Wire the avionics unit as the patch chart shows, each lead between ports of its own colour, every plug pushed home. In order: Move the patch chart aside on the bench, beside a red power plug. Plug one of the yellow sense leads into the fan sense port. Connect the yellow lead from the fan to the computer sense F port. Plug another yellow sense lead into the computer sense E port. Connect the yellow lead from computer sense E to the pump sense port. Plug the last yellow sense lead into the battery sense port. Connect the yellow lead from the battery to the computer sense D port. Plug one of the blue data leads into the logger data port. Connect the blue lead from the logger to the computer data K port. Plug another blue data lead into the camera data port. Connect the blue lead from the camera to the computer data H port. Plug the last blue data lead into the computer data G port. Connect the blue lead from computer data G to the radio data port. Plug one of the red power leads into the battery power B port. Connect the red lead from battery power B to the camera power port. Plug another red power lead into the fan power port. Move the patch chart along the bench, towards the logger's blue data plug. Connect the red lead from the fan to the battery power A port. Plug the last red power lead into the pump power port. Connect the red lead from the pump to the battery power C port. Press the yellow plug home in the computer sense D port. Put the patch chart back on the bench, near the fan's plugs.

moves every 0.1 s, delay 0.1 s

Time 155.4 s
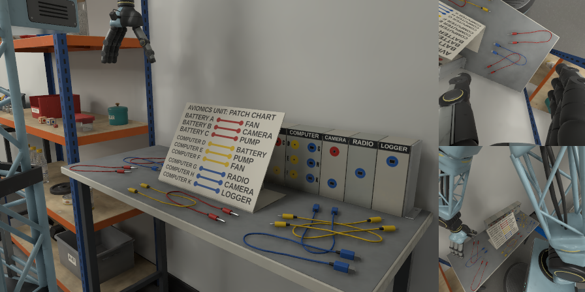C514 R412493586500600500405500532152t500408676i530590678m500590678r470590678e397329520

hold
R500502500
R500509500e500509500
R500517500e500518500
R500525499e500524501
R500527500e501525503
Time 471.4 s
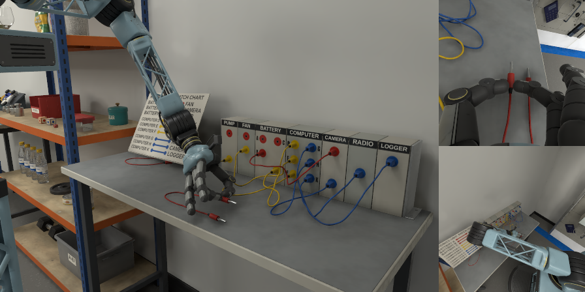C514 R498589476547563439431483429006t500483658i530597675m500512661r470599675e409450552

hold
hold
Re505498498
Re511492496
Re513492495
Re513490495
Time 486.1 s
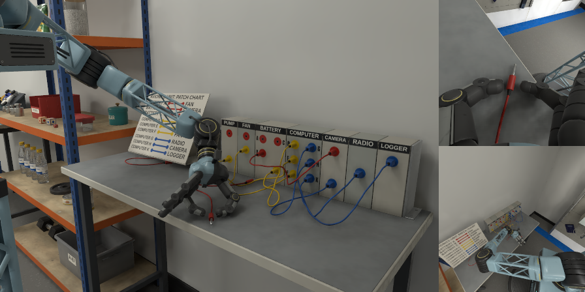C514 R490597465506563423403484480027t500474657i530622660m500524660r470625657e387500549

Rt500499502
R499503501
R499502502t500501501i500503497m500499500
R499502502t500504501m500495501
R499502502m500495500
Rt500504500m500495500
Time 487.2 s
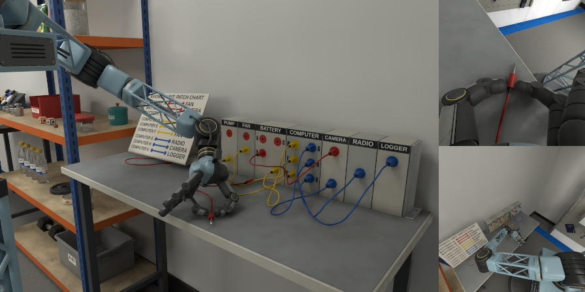C514 R490597466505563423404483480012t500479658i530621661m500515660r470625657e387500549

Rt500505500m500495500
Rt500500499m500499499
Rt500507495i500502498m500487492r500496503
Rt500514490i500499501m500476482r500493506
Rt500520487i500495504m500469475r500493506
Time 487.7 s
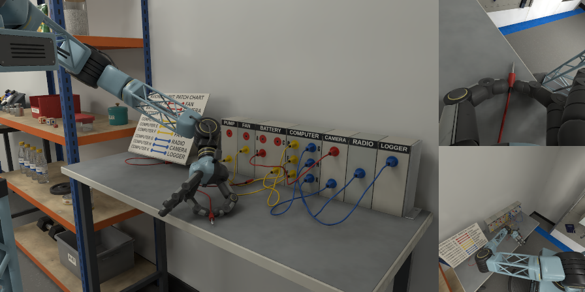C514 R489597466505563423404483480006t500482658i530620661m500512660r470624658e387500549

Ri500493505r500492506
R499499499t500520487i500493506m500467475r500492506
R500496500i500492505r500492506
R500491501t500519488i500493505m500469477r500492505
R500487503t500516490m500473481r500492505
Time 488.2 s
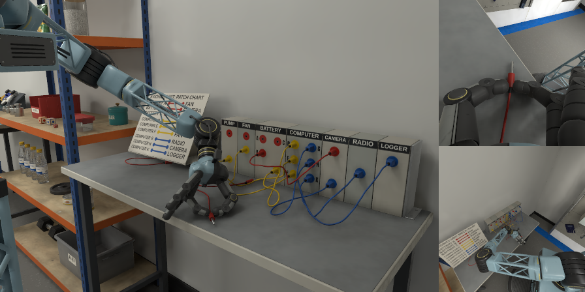C514 R489596466505563423404482479005t500483658i530611668m500512661r470612667e387500549

R499484505t500513493i500498501m500478485r500492505
R499483507t500510495m500483489r500492505
R500488505i500501499r500492504
Ri500505497r500496502
hold
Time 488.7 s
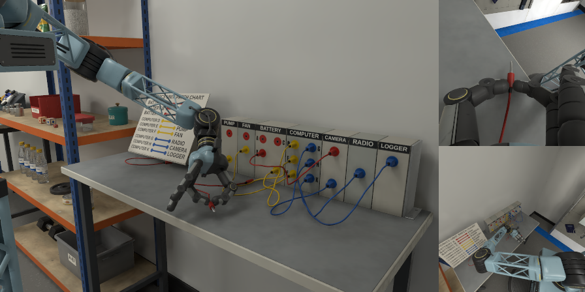C514 R489589468505563423404482479005t500483658i530600675m500511661r470599675e386495551

Rt500509495i500506496m500483488r500498501
R500498501
R499487502
R499473503
R498461504500499500500e489477508
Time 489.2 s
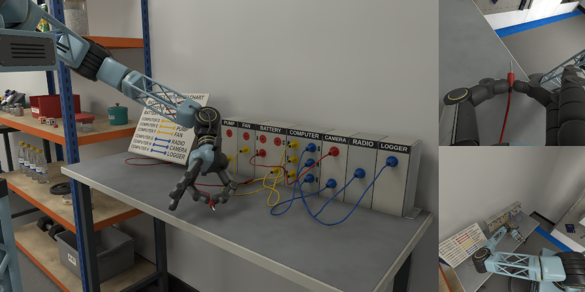C514 R489587468505563423404482480005t500483658i530603673m500511661r470596676e386494551

R498455505500497500500e486476508
R498453507500496500500
R498453506500496500500
R498452507504496501500t500511493i500505497m500479485
R497452506508496503500t500513492m500476482e496449508
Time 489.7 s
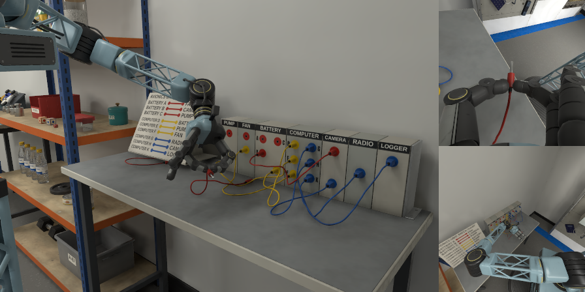C514 R488565471509564424405483474005t500483658i530603674m500511661r470596676e379479556

R498455506511495504500t500516491m500474480e495453506
R498459506513495505500t500517489m500471477e497463503
R497460508514495505500t500519488m500468474
R497461509514495506500t500520486m500467472e507440499
R497461509513494507500e508434496
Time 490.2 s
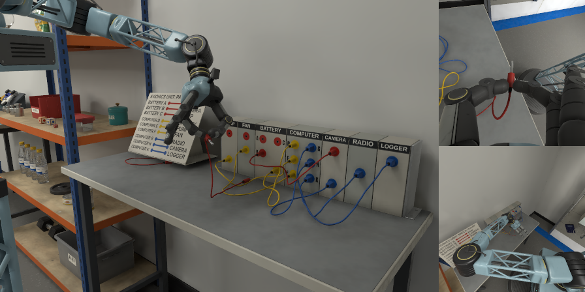C514 R487542475510579439409483462005t500483658i530607671m500511661r470596676e377455558

R497460511513492507500e509433491
R497459513513491507500e506433488
R495459514510490507500e499441487
R495458517507488505500e488450487
R494457519503485503500e477459488
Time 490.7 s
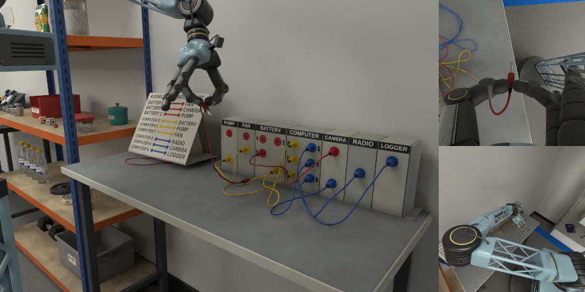C514 R485522482508591460418483445005t500483658i530607671m500511661r470596676e380421554

R493457519501483501500e469466489
R493458519500482500500
R494459520500482500500
R494461519499481500500
R494463518499481500500
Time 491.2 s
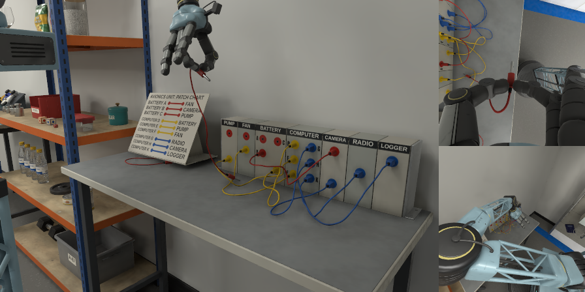C514 R482500492517593467439483423005t500483658i530607671m500511661r470596676e365401547

R494466516500483500500
R496472513500486500500
R498485507500492500500e489490492
hold
Rt500520487
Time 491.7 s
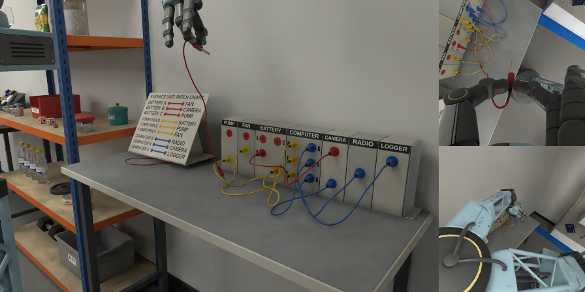C514 R480485499525593472462483409006t500483659i530607671m500512661r470596676e353389539

Rt500517490i500499500m500471477r500498500
R500499499500500500500t500514492i500496502m500476482r500496502
Rt500510494m500481486r500495502
R500500500i500495503m500482487
Rr500499500
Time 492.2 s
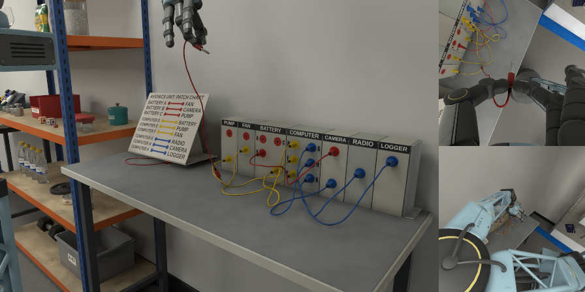C514 R480485500525593472462483409005t500482659i530604672m500511661r470593678e353389539

Ri500497501r500502499
Ri500500499
Rt500509495i500500499r500503499e502490494
Ri500497501r500502499e504480488
Ri500495502e506475484
